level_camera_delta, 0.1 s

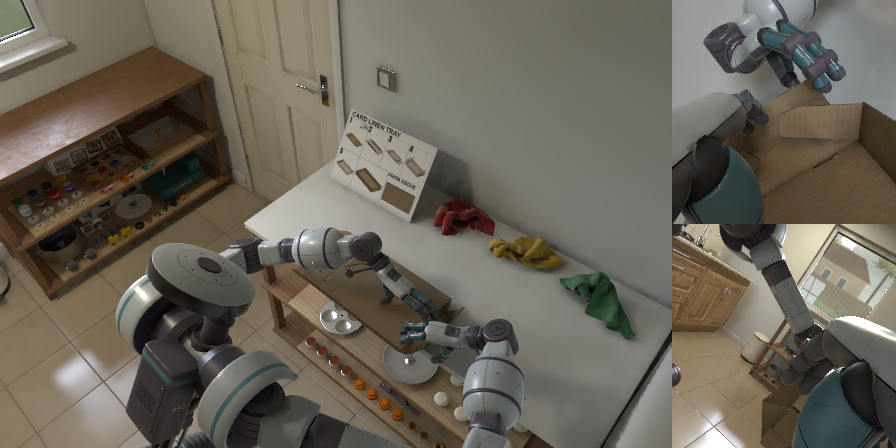R 165 1420 887, -46 87 19, -80 -50 34, 93, tips 21 1 154, 30 114 155, 6 115 155. L 142 1452 1037, 27 92 -27, -66 38 65, 119, tips 21 44 130, 30 -159 130, 6 -160 131. Base. Camera 2293, -4 71 71, 100 6 0

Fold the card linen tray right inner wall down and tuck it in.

R500500500500500500501t500501500i500500500m500500500 L501508498502500502500t500500500i500500500m500500500 B500500500
